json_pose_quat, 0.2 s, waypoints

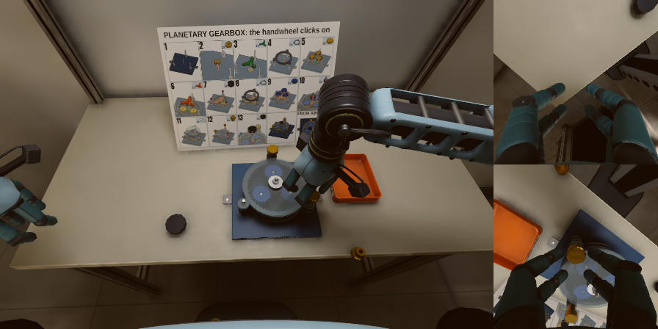R 361 -134 96, 0 0 -100, -58 82 0, 33, tips 19 -24 131, 19 25 131, -19 20 130, -19 -20 130. L 289 370 134, 0 0 -100, -65 -76 0, 28, tips 19 22 131, 19 -23 131, -19 -22 131, -19 21 131. Base. Head -1 56. Camera 124 -1 538, 56 -1 -83, -2 -100 0
{"right": {"position": [0.361, -0.134, 0.096], "rotation": [0.001, 0.303, -0.953, -0.001], "gripper": 0.033, "thumb": [0.019, -0.024, 0.131], "index": [0.019, 0.025, 0.131], "middle": [-0.019, 0.020, 0.130], "ring": [-0.019, -0.020, 0.130]}, "left": {"position": [0.289, 0.370, 0.134], "rotation": [0.001, 0.937, -0.349, 0.000], "gripper": 0.028, "thumb": [0.019, 0.022, 0.131], "index": [0.019, -0.023, 0.131], "middle": [-0.019, -0.022, 0.131], "ring": [-0.019, 0.021, 0.131]}, "base": [0.000, 0.000, 0.000], "head": [-0.022, 0.970]}

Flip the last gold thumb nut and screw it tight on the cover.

{"right": {"position": [0.352, -0.127, 0.096], "rotation": [0.002, 0.600, -0.800, 0.000], "gripper": 0.032, "index": [0.019, 0.024, 0.131], "middle": [-0.019, 0.023, 0.131], "ring": [-0.019, -0.023, 0.131]}, "left": {"ring": [-0.019, 0.022, 0.131]}}
